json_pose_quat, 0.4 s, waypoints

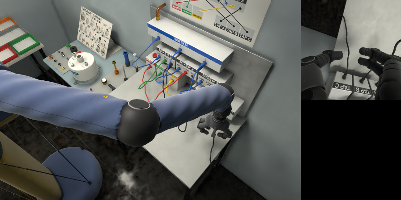R 805 -729 934, 9 4 -99, -39 92 0, 40, tips 0 -32 159, 15 30 160, -15 31 160. Base. Camera 255 -969 1961, 35 49 -80, 76 -64 -6
{"arm": {"position": [0.805, -0.729, 0.934], "rotation": [0.050, -0.199, 0.979, 0.011], "gripper": 0.040, "thumb": [0.000, -0.032, 0.159], "index": [0.015, 0.030, 0.160], "middle": [-0.015, 0.031, 0.160]}, "base": [0.000, 0.000, 0.000]}

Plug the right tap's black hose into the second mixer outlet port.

{"arm": {"position": [0.850, -0.718, 0.897], "rotation": [0.045, -0.177, 0.981, 0.066], "index": [0.015, 0.031, 0.160]}}
